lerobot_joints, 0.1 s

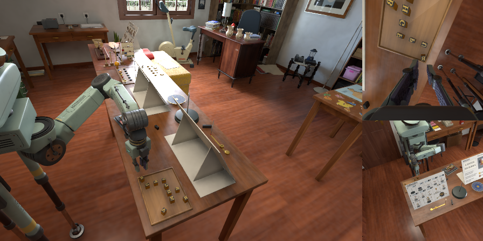R joints -42 109 73 124 -116 -93 -14, 557 -153 102, 0 0 -100, -95 -32 0, 20. Torso joints 549. Base. Camera 457 -680 746, 37 71 -60, 90 -42 6
{"j1.pos": -42.0, "j2.pos": 109.0, "j3.pos": 72.7, "j4.pos": 124.0, "j5.pos": -115.5, "j6.pos": -93.2, "j7.pos": -14.3, "grip.pos": 16, "t1.pos": 548.7, "forward.pos": 0.0, "left.pos": 0.0, "turn_left.pos": 0.0}

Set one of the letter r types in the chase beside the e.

{"j1.pos": -40.9, "j2.pos": 108.0, "j3.pos": 75.5, "j4.pos": 125.2, "j5.pos": -113.1, "j6.pos": -91.2, "j7.pos": -17.4, "grip.pos": 16, "t1.pos": 548.3, "forward.pos": 0.0, "left.pos": -0.2, "turn_left.pos": 0.0}
